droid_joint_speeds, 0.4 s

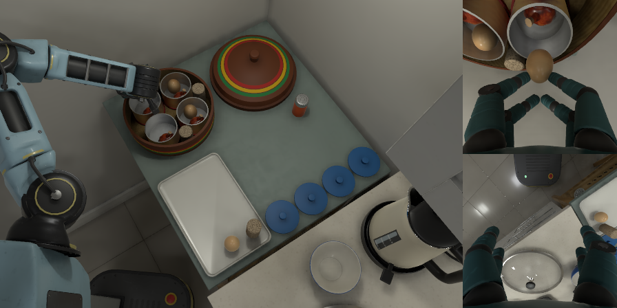R joints 72 11 -65 110 80 -115 3, 348 16 1099, 0 0 -100, 0 100 0, 112, tips 19 -66 131, 19 66 131, -19 66 131, -19 -66 131. L joints 63 133 -102 119 -125 73 -142, 68 663 983, -37 49 -79, -80 -59 0, 23, tips 18 19 131, 19 -20 131, -19 -8 127, -19 9 127. Torso joints 779. Base. Camera 382 92 1898, -3 38 -93, 100 8 0

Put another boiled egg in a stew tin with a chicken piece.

[0.00, 0.01, 0.00, 0.01, 0.00, 0.00, 0.00, 0.00, 0.000, 0.000, 0.000, 0.000, 0.000, 0.000, 0.000, 0.000, 0.000, 0.000, 0.000, 0.000, 0.07, -0.29, -0.37, -0.21, -0.19, -0.19, 0.27, 0.93, 0.000, 0.000, 0.000, 0.000, 0.000, 0.000, 0.000, 0.000, 0.000, 0.000, 0.000, 0.000, 0.002, 0.000, 0.000, 0.000]
